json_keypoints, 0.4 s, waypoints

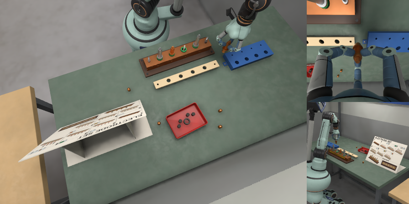R 312 334 138, 0 2 -100, 35 94 1, 14, tips 0 -16 132, 14 8 132, -12 7 132. Base. Camera 716 -91 760, -30 4 -95, 19 98 -2
{"arm": {"points": [311.7, 332.7, 258.3, 305.7, 318.4, 138.1, 317.6, 350.6, 138.6], "thumb": [0.0, -16.1, 131.8], "index": [13.6, 7.6, 132.1], "middle": [-11.9, 6.8, 132.1]}, "base": [0.0, 0.0, 0.000]}

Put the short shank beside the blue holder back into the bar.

{"arm": {"points": [254.1, 204.6, 295.6, 249.9, 196.2, 175.5, 256.9, 215.0, 175.6], "thumb": [0.0, -11.0, 128.4], "index": [4.6, 2.5, 126.1], "middle": [-3.0, 1.5, 125.4]}, "base": [0.1, 0.2, 0.000]}
